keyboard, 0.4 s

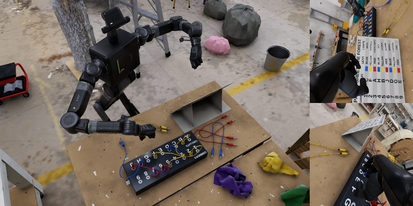R -72 1183 719, 5 100 -4, 83 -2 55, 17, tips 17 25 106, 17 69 108, 6 43 75, -9 40 66, -21 39 59. L 258 1030 1163, 39 90 -17, 39 1 92, 16, tips 17 -25 106, 17 -69 108, 7 -44 74, -10 -40 66, -21 -39 59. Base. Camera 1365, -2 77 64, 100 3 0

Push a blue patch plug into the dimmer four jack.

R> a83 f22 w19 i11 e2 j6 L> a1
